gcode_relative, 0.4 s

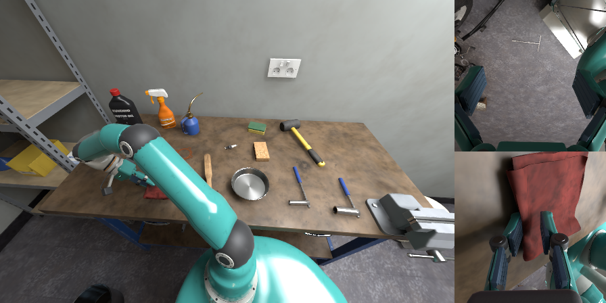R 409 -417 21, -62 -2 -79, -78 -3 62, 23. L 400 220 197, 0 0 -100, -71 -71 0, 96. Camera 66 -80 595, 5 -68 -73, -100 -7 0

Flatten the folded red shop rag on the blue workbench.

T1 G91 G1 X17.5 Y1.2 Z14.2 A-0.3 B-0.7 C-0.5 S23.1
